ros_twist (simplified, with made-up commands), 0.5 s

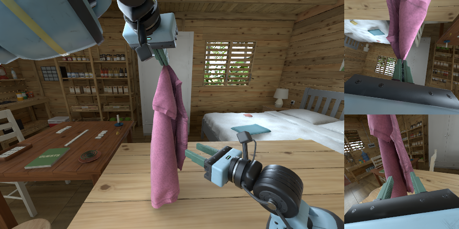R 573 -71 1091, 74 67 -6, 67 -74 1, 46. L 633 25 1360, 82 -24 -53, 28 96 0, 2. Base. Head 0 18. Camera 218 0 1326, 95 0 -31, 0 -100 0

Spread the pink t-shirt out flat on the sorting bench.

right_twist: {linear: {x: 0.000, y: 0.000, z: 0.000}, angular: {x: 0.00, y: 0.00, z: 0.00}}
right_gripper: {position: 0.046}
left_twist: {linear: {x: 0.000, y: 0.000, z: 0.000}, angular: {x: 0.00, y: 0.00, z: 0.00}}
left_gripper: {position: 0.005}
cmd_vel: {linear: {x: 0.000, y: 0.000}, angular: {z: 0.000}}
head: {pan: 0.00, tilt: 0.00}
